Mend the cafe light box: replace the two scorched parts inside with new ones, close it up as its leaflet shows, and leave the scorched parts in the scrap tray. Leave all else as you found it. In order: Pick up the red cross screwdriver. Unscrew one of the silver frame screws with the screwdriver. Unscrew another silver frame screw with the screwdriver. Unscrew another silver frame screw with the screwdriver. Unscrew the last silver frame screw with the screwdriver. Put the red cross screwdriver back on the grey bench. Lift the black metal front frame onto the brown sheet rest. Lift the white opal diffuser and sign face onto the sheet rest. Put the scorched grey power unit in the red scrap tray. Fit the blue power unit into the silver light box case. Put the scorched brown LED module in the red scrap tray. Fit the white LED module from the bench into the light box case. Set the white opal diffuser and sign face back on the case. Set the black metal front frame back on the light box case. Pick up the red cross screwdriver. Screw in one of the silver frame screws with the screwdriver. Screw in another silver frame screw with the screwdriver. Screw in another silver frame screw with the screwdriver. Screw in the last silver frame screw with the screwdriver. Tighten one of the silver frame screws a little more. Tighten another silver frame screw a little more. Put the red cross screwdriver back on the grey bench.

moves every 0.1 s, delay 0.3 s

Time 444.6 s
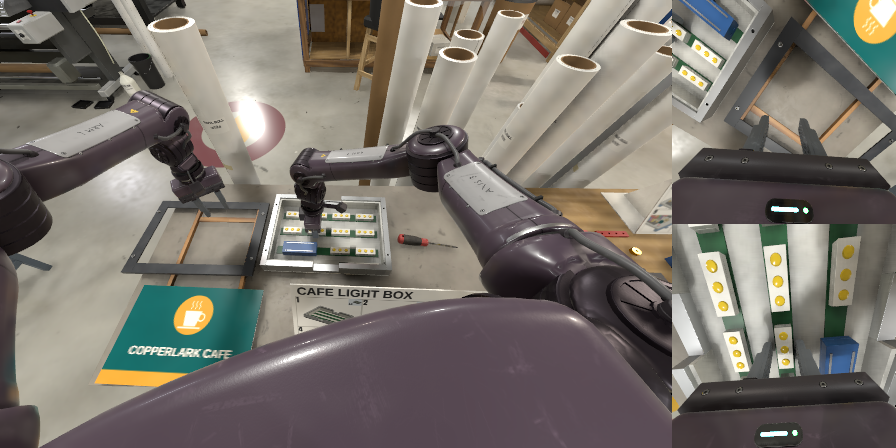C558 R483668351500600500496500400033e545566326 L411638349505599491414500448042e406547284 E483557

R497468486500500500512
R493470480e500485502
R491473476e495480502
R492478476e493478501
R494482478e492480500
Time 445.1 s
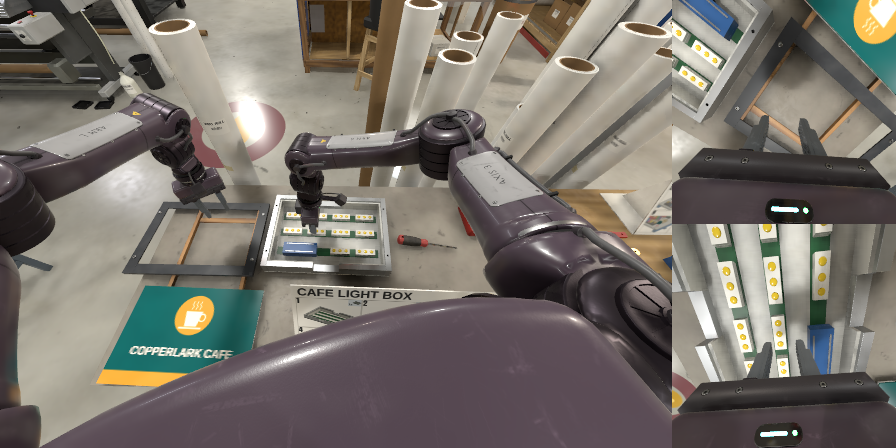C558 R480653346499600500496500400033e548559328 L411639349505599491414500448042e406547284 E483557

R495486483 Le505502503
R497492489e494491500
R500497494
R500496498
hold
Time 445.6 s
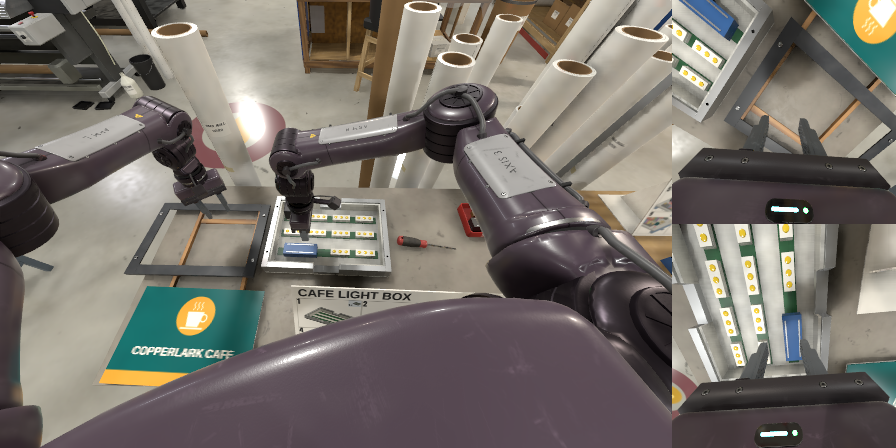C558 R477645337500600500496500400045e546550328 L411639349505599491414500448042e406548284 E483557

hold
hold
B499505499
B498514496
B497523494
B495532492
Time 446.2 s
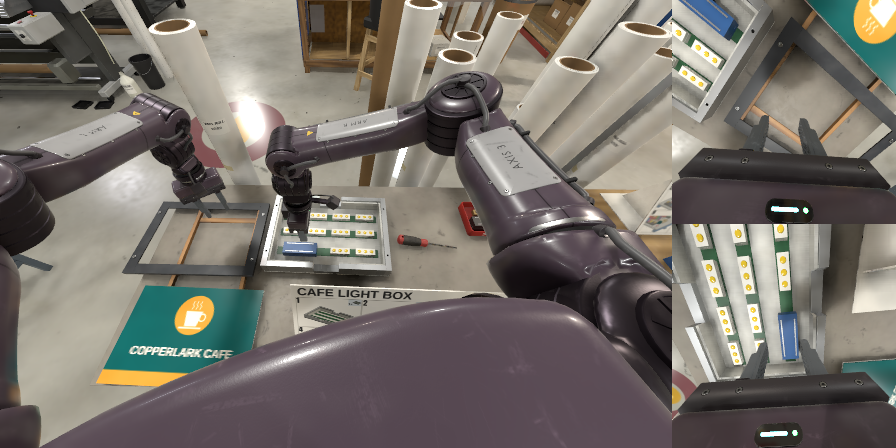C558 R477644336500600500496500400045e545549328 L411639349505599491414500448042e405547283 E483557

B494540491
B493547489
B493552487
B492556486
B492558486
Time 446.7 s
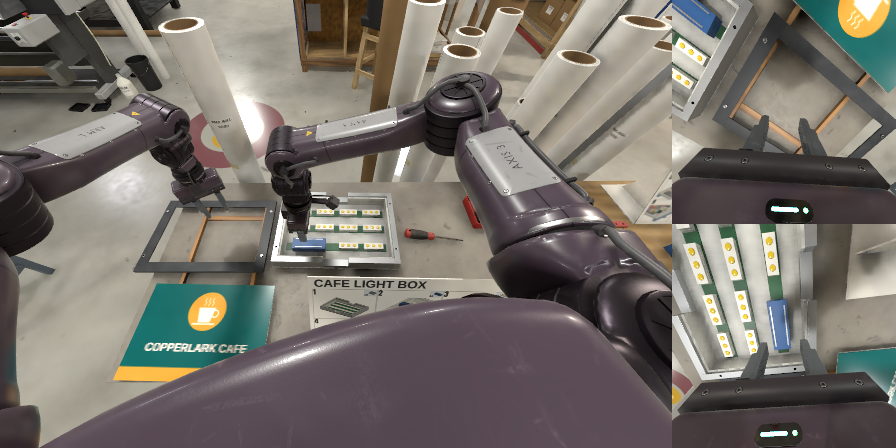C558 R476644335499600500496499400045e543549326 L411639349505599491414500448042e403547282 E483557

B492558486
B492557485
B492555486
B492551488
B493545489
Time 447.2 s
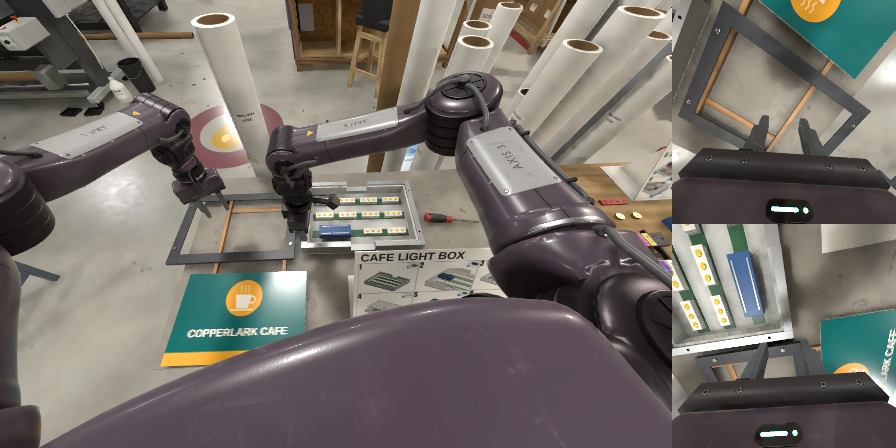C558 R477644336500600500496500400045e546549328 L412639349505599491414500448042e406547284 E483557

B495538490
B496529493
B497520495
B498511497
B497505496
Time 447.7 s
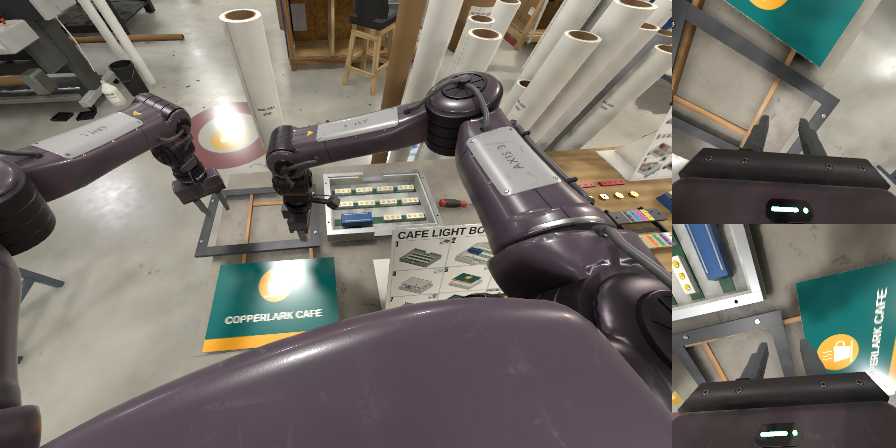C558 R477644336500600500496500400045e547549329 L412639350506599491414500448042e408547285 E483557

B491506487
B481512472
B470519457
B462525446
L500497491 B456529437
